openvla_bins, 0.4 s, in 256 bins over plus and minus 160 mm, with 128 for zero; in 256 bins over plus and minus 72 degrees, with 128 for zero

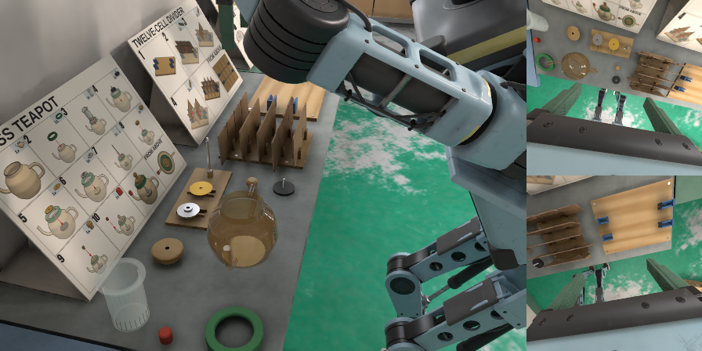R 119 -407 1153, 0 82 58, 23 -56 79, 110. L -45 -253 786, 0 82 58, 21 -57 80, 110. Base. Camera 1409, 0 -82 -58

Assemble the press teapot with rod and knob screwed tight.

128 128 128 128 128 128 255 128 175 95 128 110 115 255 128 128 128
